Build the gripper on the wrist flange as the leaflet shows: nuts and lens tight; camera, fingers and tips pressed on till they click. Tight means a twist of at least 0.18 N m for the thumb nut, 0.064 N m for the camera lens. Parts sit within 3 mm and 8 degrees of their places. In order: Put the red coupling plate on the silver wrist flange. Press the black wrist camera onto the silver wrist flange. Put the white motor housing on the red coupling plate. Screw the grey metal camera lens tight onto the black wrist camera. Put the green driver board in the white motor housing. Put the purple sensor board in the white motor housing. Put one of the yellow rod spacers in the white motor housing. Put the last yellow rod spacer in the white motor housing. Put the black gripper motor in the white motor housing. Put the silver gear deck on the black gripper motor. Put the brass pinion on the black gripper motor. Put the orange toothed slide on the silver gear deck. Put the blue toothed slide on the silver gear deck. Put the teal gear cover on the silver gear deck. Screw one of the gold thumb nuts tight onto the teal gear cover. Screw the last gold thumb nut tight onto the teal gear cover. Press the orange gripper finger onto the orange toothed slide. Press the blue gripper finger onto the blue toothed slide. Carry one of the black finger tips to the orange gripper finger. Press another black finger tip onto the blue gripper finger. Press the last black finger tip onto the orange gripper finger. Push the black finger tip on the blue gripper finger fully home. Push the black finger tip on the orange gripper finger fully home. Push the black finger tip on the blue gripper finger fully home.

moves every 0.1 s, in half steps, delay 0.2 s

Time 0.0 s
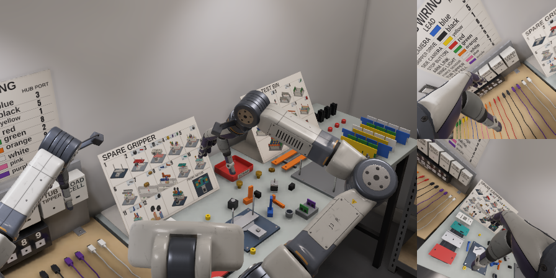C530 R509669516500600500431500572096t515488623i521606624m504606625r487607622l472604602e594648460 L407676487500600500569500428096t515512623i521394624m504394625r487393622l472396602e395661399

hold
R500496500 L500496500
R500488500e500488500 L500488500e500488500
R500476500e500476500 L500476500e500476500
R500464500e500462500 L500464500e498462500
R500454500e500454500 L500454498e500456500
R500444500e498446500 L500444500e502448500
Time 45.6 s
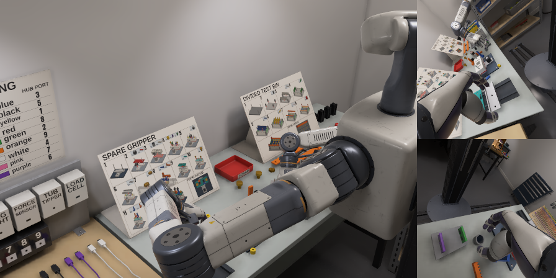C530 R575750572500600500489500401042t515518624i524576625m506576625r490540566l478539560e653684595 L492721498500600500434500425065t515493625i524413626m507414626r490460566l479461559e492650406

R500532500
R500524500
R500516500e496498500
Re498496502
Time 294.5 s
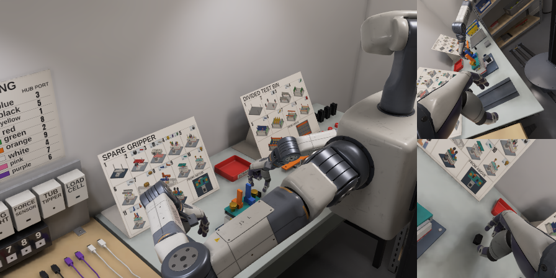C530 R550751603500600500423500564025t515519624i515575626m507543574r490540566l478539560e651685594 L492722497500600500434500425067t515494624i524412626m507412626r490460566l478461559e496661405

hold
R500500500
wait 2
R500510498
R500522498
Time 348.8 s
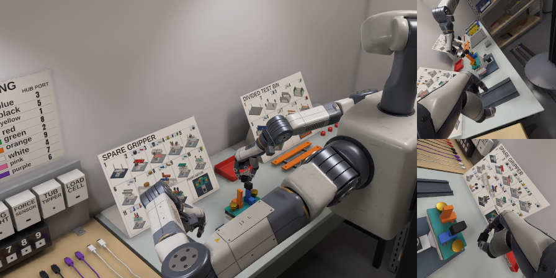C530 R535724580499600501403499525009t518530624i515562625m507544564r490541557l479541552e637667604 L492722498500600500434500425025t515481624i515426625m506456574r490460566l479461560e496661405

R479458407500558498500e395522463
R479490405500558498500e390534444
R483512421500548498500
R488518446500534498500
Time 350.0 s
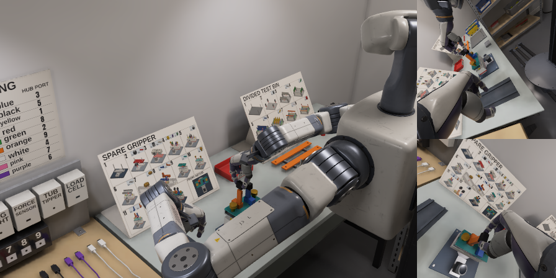C530 R529714555500600500430500572009t516530624i515563625m507545563r490543556l478541551e610674592 L492722498500600500434500425025t515481624i515426625m506456574r490460566l479461560e496661405

hold
R498504500500498498500
R498508500500494498500
R498510498498494498500
R500510498498494498500
R500510500
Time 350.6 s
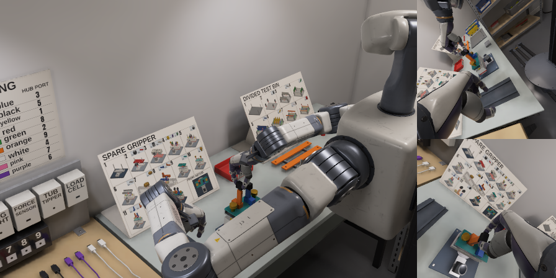C530 R529715555501600500429501571009t516530624i515563625m507545563r490543556l478541551e610674592 L492722498500600500434500425025t515481624i515426625m506456574r490460566l479461560e496661405

R500510500
hold
hold
hold
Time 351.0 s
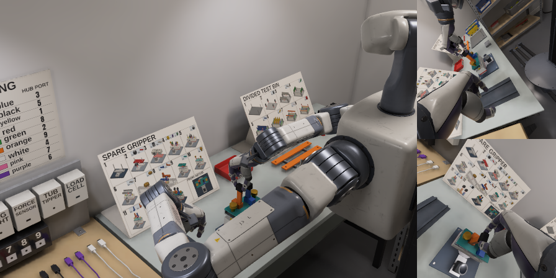C530 R529717555502600500427502569009t516530624i515563625m507545563r490543556l478541551e610674592 L492722498500600500434500425025t515481624i515426625m506456574r490460566l479461560e496661405

hold
Rt502533486i507467484
hold
hold
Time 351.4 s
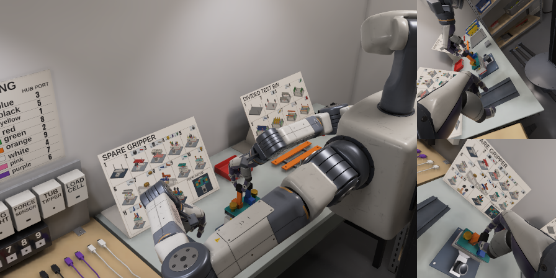C530 R529717555502600499427502569009t516530624i515563625m507545563r490543556l478541551e610675592 L492722498500600500434500425025t515481624i515426625m506456574r490460566l479461560e496661405

hold
hold
R500504500
R500508500
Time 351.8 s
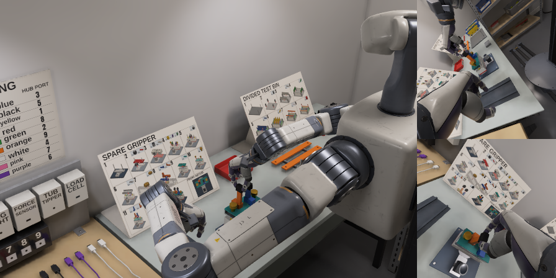C530 R529717555502600499427502569009t515530624i515563625m507545563r490543556l478541551e610675592 L492722498500600500434500425025t515481624i515426625m506456574r490460566l479461560e496661405

R500512500
R500514500
R502512502
R504510504
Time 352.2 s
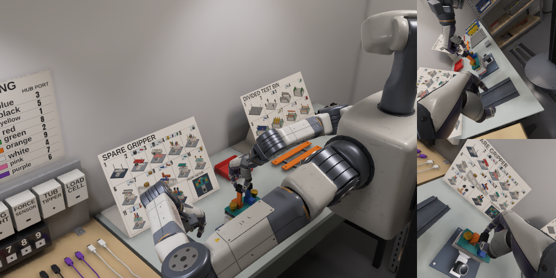C530 R529718555502600500427502569009t515530624i515563625m507545563r490543556l478541551e611675591 L492722497500600500434500425025t515481624i515426625m506456574r490460566l479461560e496661405

hold
hold
hold
hold
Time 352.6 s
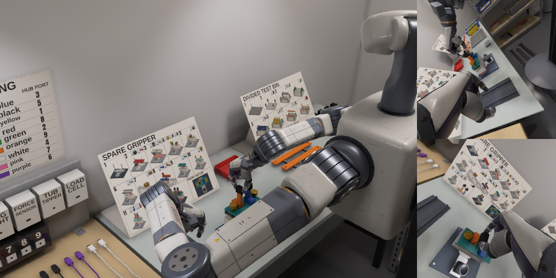C530 R529719555502600500427502569009t515529624i515563625m507545563r490543556l478541551e611676591 L492722497500600500434500425025t515481624i515426625m506456574r490460566l479461560e496661405

hold
hold
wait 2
Rt502524491i505476490
Rt500507498i501493498
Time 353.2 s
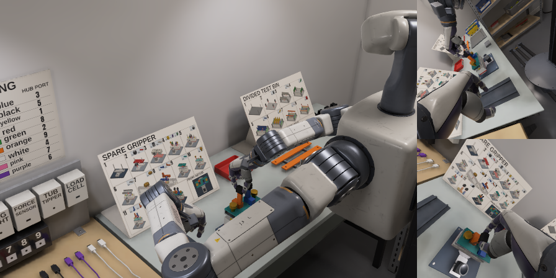C530 R529719555502600500427502569009t515529624i515563625m507545563r490543556l478541551e611676591 L492722497500600500434500425025t515481624i515426625m506456574r490460566l479461560e496661405

Rt500499500i497501500
Rt500491501i493511502
Rt500488501i497514502m500500501r500500501
Rt500488501i498516501m500499505r500497503l500499504
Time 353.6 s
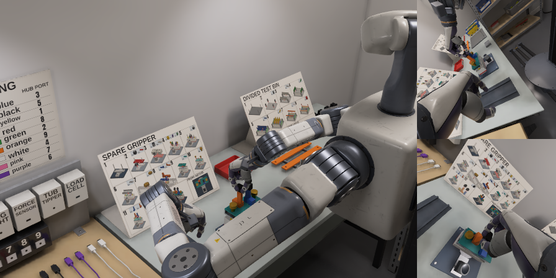C530 R529719555502600499427502569004t515533623i518558624m507545563r490543556l478541551e611676591 L492722497500600500434500425025t515481624i515426625m506456574r490460566l479461560e496661405

Rt500492501i497514500m500500506r500498506l500499503
Ri498506500m500500506r500499504l501498506
Rt500499500i500499500m500500506r500500506l501499504
Rm500499505l500500503
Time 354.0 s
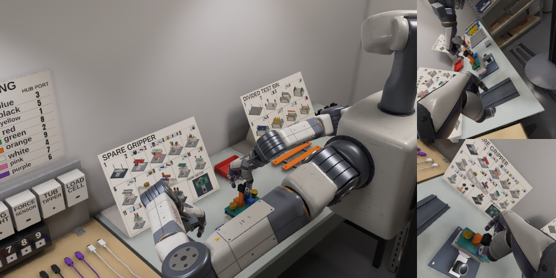C530 R529719556502600499427502569026t515520624i515577626m507544568r490540560l478540554e611676591 L492722498500600500434500425025t515481624i515426625m506456574r490460566l479461560e496661405

Rr500500504l500500502
hold
R500496500
R500486498l500500501
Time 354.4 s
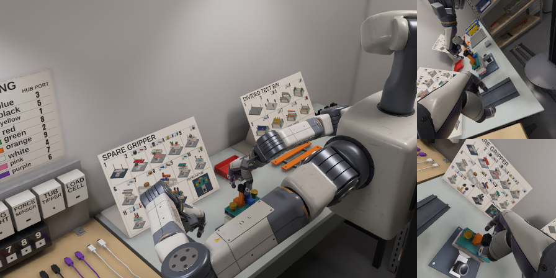C530 R529719555502600499427502569024t515520624i515574626m507543574r490540565l478540558e611676591 L492722498500600500434500425025t515481624i515426625m506456574r490460566l479461560e496661405

R498474500
R496464504500502500500
R490464510500504502500e488478508
R481476521500506502500
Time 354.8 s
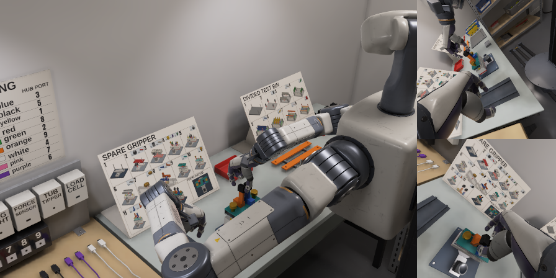C530 R529716555502600500427502569024t515520624i515574626m507543574r490540566l478539559e611675592 L492722497500600500434500425025t515481624i515426625m506456574r490460566l479461560e496661405

R475490529502508504500
R479504523
R488512512500504502500
R496516504
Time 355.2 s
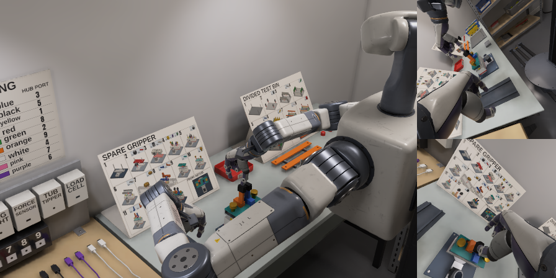C530 R525712559500600500430500572024t515520624i515574626m507543574r490540566l478539559e609672593 L492722498500600500434500425025t515481624i515426625m506456574r490460566l479461560e496661405

R500516502
R500516500
R500516500
R500520500
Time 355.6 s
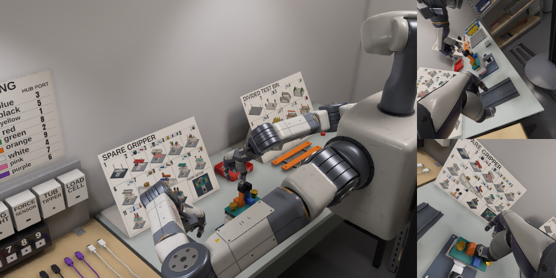C530 R524715560500600500431500572025t515519624i515574626m507543574r490540566l478539559e609673592 L492722497500600500434500425025t515481624i515426625m506456574r490460566l479461560e496661405

R502524502
R502530502
R502532504t500501501
hold
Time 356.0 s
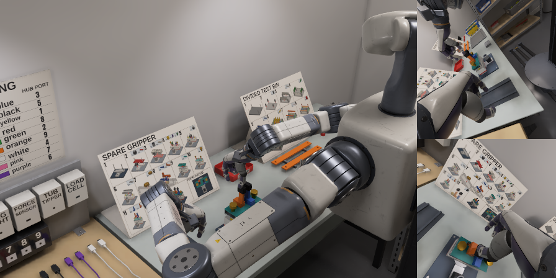C530 R524716560500600499431500572025t515519624i515574626m507543574r490540566l478539559e609674592 L492722497500600500434500425025t515481624i515426625m506456574r490460566l479461560e496661405

hold
hold
Rt501501501
R502516504
R504508504
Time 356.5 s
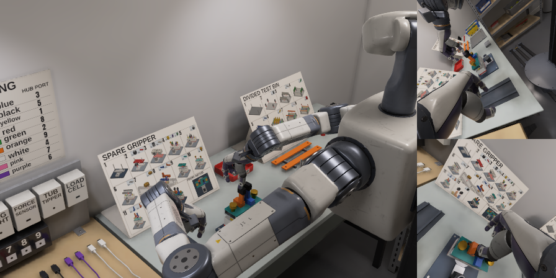C530 R524717560500600499431501572025t514519624i515574626m507543574r490540566l478539559e609674591 L492722497500600500434500425025t515481624i515426625m506456574r490460566l479461560e496661405

R502492502
R504476502t501500500
R508462496e498480508
R518460489t500499500
R529476483
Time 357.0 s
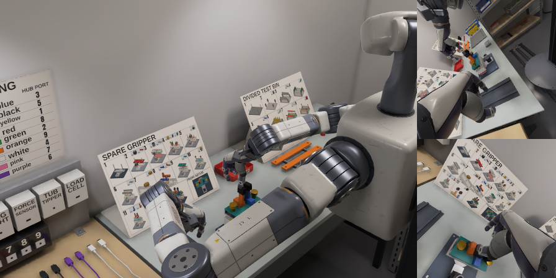C530 R524715560500600499431501573024t516520625i515574626m507543574r490540566l478539559e609674592 L492722498500600500434500425025t515481624i515426625m506456574r490460566l479461560e496661405

R533496481t499499500
R524508487
R510508494
R502506498
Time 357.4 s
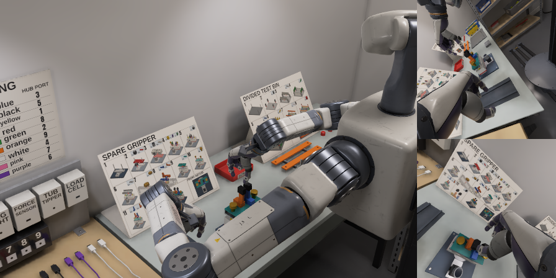C530 R529710558500600500431500573024t516519625i515574626m507543574r490540566l478539559e610672593 L492722497500600500434500425025t515481624i515426625m506456574r490460566l479461560e496661405

hold
hold
hold
hold
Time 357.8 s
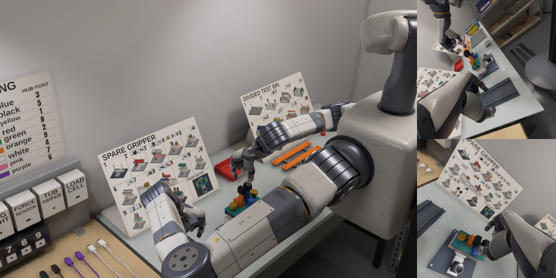C530 R531711557500600500431500573025t515519625i515574626m507543574r490540566l478539559e611673593 L492722497500600500434500425025t515481624i515426625m506456574r490460566l479461560e496661405

R500510500
R500522500
R500532500
R500532500
R500532500
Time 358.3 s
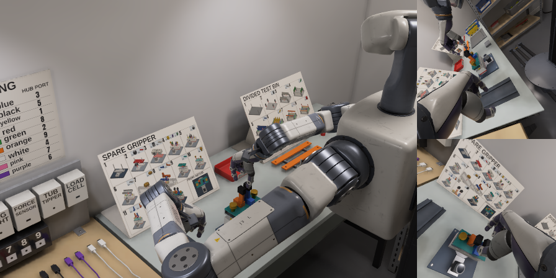C530 R530714557500600500431500572025t515519625i515574626m507543574r490540566l478539559e611674593 L492722498500600500434500425025t515481624i515426625m506456574r490460566l479461560e496661405

R500530500
R500520500
hold
R500500500500498500500
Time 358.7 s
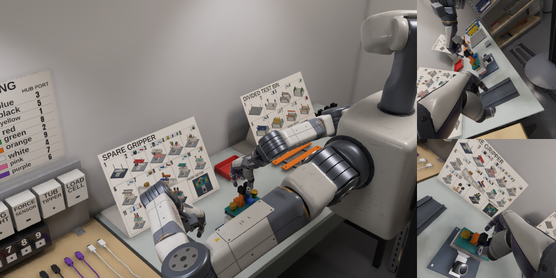C530 R530719557500600500431500572025t515519625i515574626m507543574r490540566l478539559e613676592 L492722498500600500434500425025t515481624i515426625m506456574r490460566l479461560e496661405

R500500500
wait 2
Rt500507500i500494500
hold
Rt500507500i500494500
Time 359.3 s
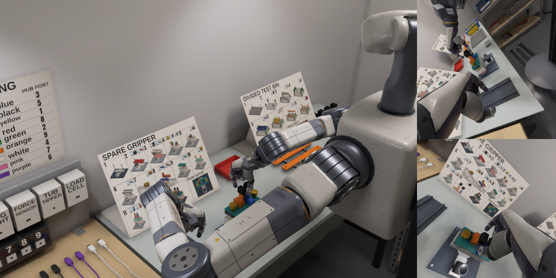C530 R530720557500600500430500572025t515519625i515574626m507543574r490540566l478539559e613677592 L492722498500600500434500425025t515481624i515426625m506456574r490460566l479461560e496661405

Rt500506500i500494500
Rt500506500i500494500
Rt500506500i500494500
Rt500505498i500495498
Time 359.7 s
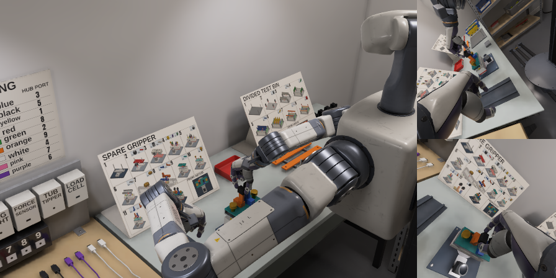C530 R530720557500600500431500572014t515527625i515567626m507543574r490540566l478539559e613677592 L492722498500600500434500425025t515481624i515426625m506456574r490460566l479461560e496661405

Rt501512496i502487496m500500498r500500498l501500498
Rt502520493i503480493m500500497r500500497
Rt502522492i504479492l501500497
Rt502522492i504478492m500500497r500500497
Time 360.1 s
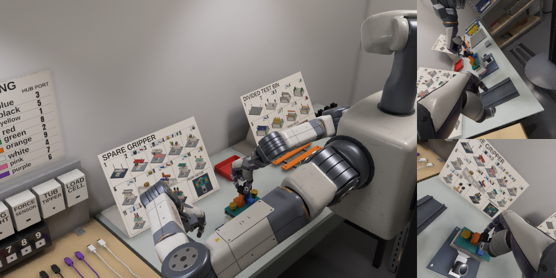C530 R530720557500600500431500572010t515529625i515565625m507543573r490540565l479539559e613677592 L492722498500600500434500425025t515481624i515426625m506456574r490460566l479461560e496661405

R498500498m500500497r500500497l500500498
R496500496t502521493m500500497l500500498
Rm500500497r500500497l500500498
R496500496e492494500
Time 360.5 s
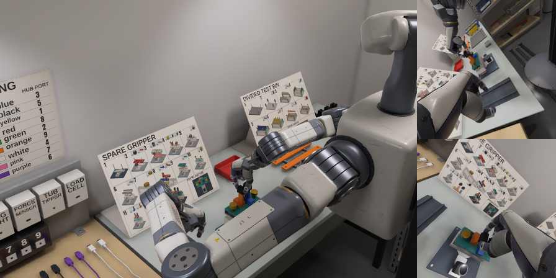C530 R530720557500600500431500572009t515530624i516564625m507544569r490540562l479540556e613677592 L492722498500600500434500425025t515481624i515426625m506456574r490460566l479461560e496661405

R496500496m500500497r500501497l500501498
R496500496
R496502496m500500497l500501498
Rm500501498r499501498l500501498
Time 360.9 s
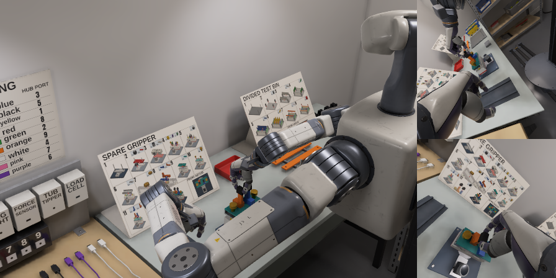C530 R530720556500600500431500572009t515530624i516564625m507544566r491540559l479540554e612676591 L492722498500600500434500425025t515481624i515426625m506456574r490460566l479461560e496661405

hold
hold
Rt502516495i502484495r500501500
Rt501506499i501494499r500500501
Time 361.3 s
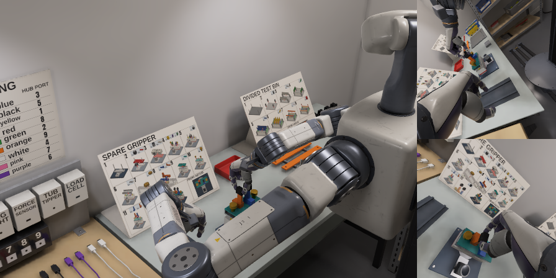C530 R529720556500600500431500572009t515530624i516564625m507545563r490542556l478541551e611676591 L492722498500600500434500425025t515481624i515426625m506456574r490460566l479461560e496661405

Rt500499500i500501500
Rt500497500i500503500
Rt500495500i500505500
Rt501490500i500510500m500499505r500499504l500499504
Rt500492500i499507500m500498507l500499503
Rt500495500m500498507l501498506
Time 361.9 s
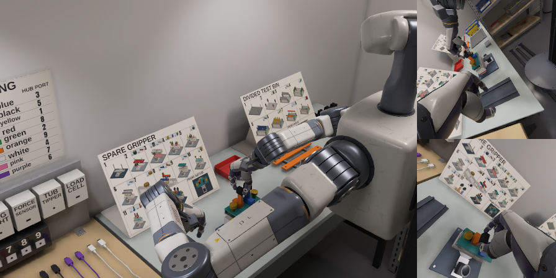C530 R529720555500600500430500572016t515526624i516568626m507545563r490542557l478541551e611676591 L492722497500600500434500425025t515481624i515426625m506456574r490460566l479461560e496661405

Rm499500506r500500502
Rr500500502l501499504
Rm500501503r500500502l500500502
R500498500r500500502l500500502
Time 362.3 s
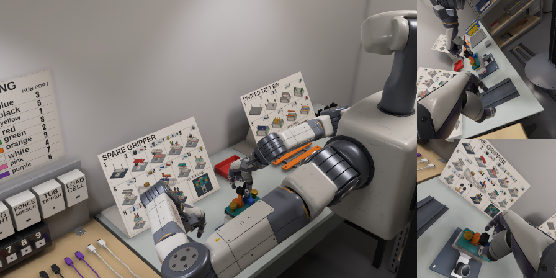C530 R529720555500600500430500572025t515519624i515574626m506543572r490541562l479539557e611676591 L492722498500600500434500425025t515481624i515426625m506456574r490460566l479461560e496661405

R500494500r500500502
R500478500r500500502
R502462502r500500502
R512452512
R523454525
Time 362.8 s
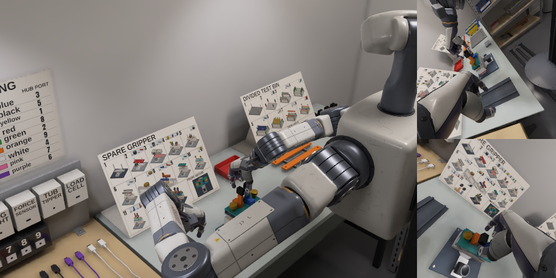C530 R529719555500600500431500572025t515519624i515575626m507543574r490541564l479539560e611676591 L492722498500600500434500425025t515481624i515426625m506456574r490460566l479461560e496661405

R533470537
R537488539
R527502527e533492519
R512506512
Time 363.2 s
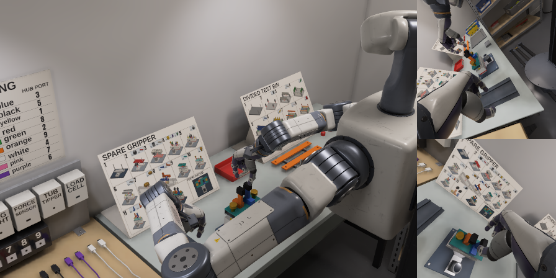C530 R533711559500600500431500572025t515519624i515575626m507543574r490541566l479539560e614672595 L492722497500600500434500425025t515481624i515426625m506456574r490460566l479461560e496661405

hold
hold
hold
hold
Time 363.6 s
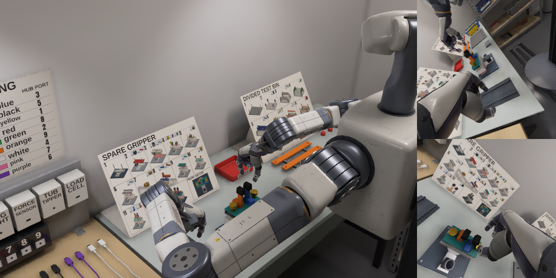C530 R536711563500600500430500572025t515519624i515575626m507543574r490541566l479539560e619672597 L492722498500600500434500425025t515481624i515426625m506456574r490460566l479461560e496661405

hold
R500512500
R500522498
R500530496
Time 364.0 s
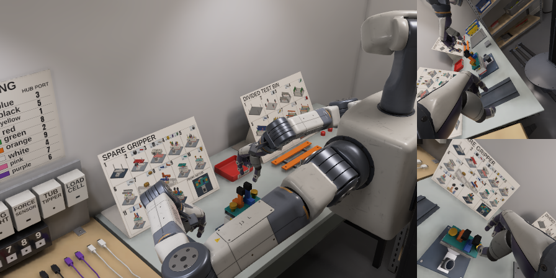C530 R536711563500600500430500572025t515519624i515575626m507543574r490541566l479539560e619672597 L492722498500600500434500425025t515481624i515426625m506456574r490460566l479461560e496661405

R500530496
R498530498
R498530498
R500520498
